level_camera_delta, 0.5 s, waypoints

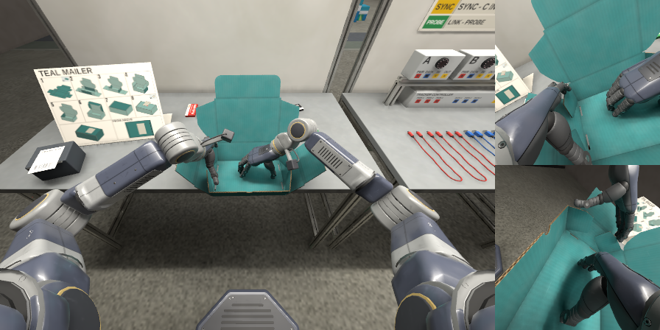R 36 524 410, -2 100 2, -100 -3 9, 96, tips 16 -9 122, 21 104 125, 4 107 126, -13 106 122, -28 104 102. L -103 454 398, 23 97 1, 15 -2 -99, 96, tips 15 36 106, 21 -129 107, 4 -132 107, -13 -131 104, -31 -125 84. Base. Head 0 49. Camera 1399, 0 75 66, 100 0 0

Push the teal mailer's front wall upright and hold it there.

R501508499498499497499t500501501i500502499m500498501r500500500l500501500 L506513471504500501500t500500500m500501501r500500501l500500501 B500500500 E500500
